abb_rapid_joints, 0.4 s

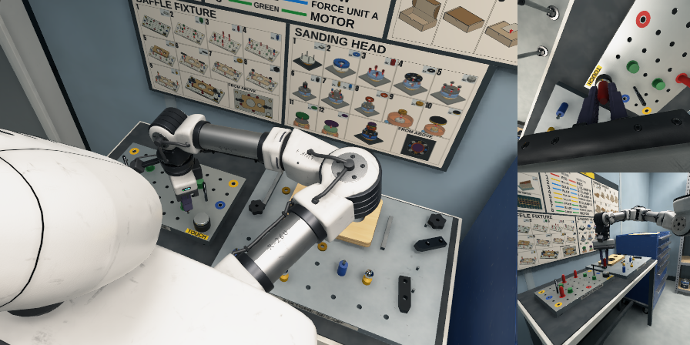R joints 35 105 -90 125 -77 82 -46, 585 186 126, 0 0 -100, 71 71 0, 16. Torso joints 555. Base. Camera 97 -208 887, 62 27 -74, 39 -92 0
MoveAbsJ [34.9,105.2,-89.7,125.0,-77.3,81.8,-46.0], vmax, fine, tool0;
g_MoveTo 16.1;
Set_torso [555.1];
Set_base [0.0,0.0,0.0];

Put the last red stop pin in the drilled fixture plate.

MoveAbsJ [19.1,104.1,-93.5,114.6,-78.6,81.1,-40.9], vmax, fine, tool0;
g_MoveTo 6.1;
